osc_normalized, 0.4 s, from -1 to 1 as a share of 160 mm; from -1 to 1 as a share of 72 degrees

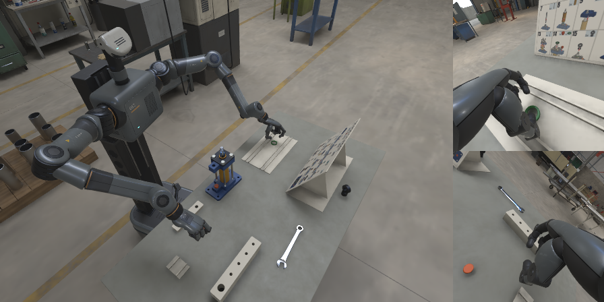R 581 -376 937, 0 0 -100, 100 0 0, 14, tips 17 26 108, 26 67 109, 6 44 75, -13 41 67. L 689 366 829, 20 -28 -94, -77 -64 2, 25, tips 17 -18 108, 26 -74 109, 6 -44 75, -13 -40 67. Base. Camera 920 -744 1839, -32 64 -70, 92 40 -6

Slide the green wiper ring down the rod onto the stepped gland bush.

[0.000, 0.000, 0.000, 0.000, 0.000, 0.000, 0.72, 0.000, 0.000, 0.000, 0.000, 0.000, 0.000, 0.000, 0.000, 0.000, 0.000, 0.000, 0.000, -0.014, 0.006, -0.074, 0.000, 0.000, 0.000, 0.48, 0.000, 0.000, 0.000, 0.000, 0.000, 0.000, 0.000, 0.000, 0.000, 0.000, 0.000, 0.000, 0.000, 0.000, 0.000]
